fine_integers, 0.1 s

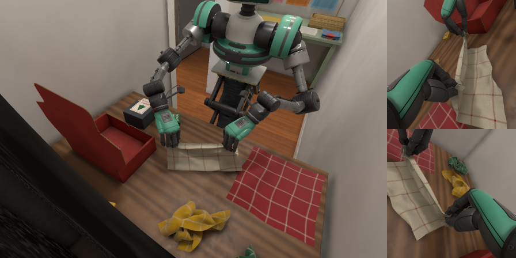R 644 -6 118, 7 10 -99, 49 86 12, 0, tips 14 41 124, 22 54 127, 4 52 126, -13 47 122, -28 49 109. L 541 179 120, 11 -6 -99, -84 52 -13, 0, tips 14 -39 125, 22 -51 126, 4 -51 127, -12 -47 122, -28 -49 109. Base. Camera 1049 300 694, -62 -34 -70, -51 86 4
64427,-630,11828,7902,29976,1838,0,1386,4104,12434,2168,5375,12664,420,5228,12587,-1264,4717,12173,-2795,4947,10874,54096,17882,12022,-14974,26782,-1635,0,1416,-3900,12529,2193,-5121,12588,374,-5060,12654,-1233,-4679,12207,-2784,-4916,10938,0,0,0

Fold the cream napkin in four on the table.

66144,-187,12995,9243,29294,2397,0,1596,5132,12085,2057,4447,12325,393,4853,12400,-1254,4768,12165,-2788,4944,10875,55640,18569,13092,-15164,26308,-2188,7,1592,-5251,12101,2038,-4171,12307,422,-4624,12439,-1231,-4664,12200,-2782,-4911,10938,3,4,1
